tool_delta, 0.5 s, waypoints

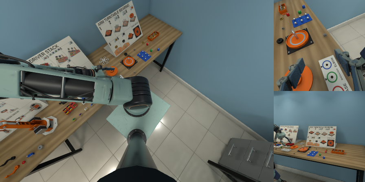R -177 641 408, 65 63 44, 56 0 -83, 81. Base. Camera 734, 0 93 36, 100 0 0

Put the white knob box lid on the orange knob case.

R452522474513504490500 B500500500
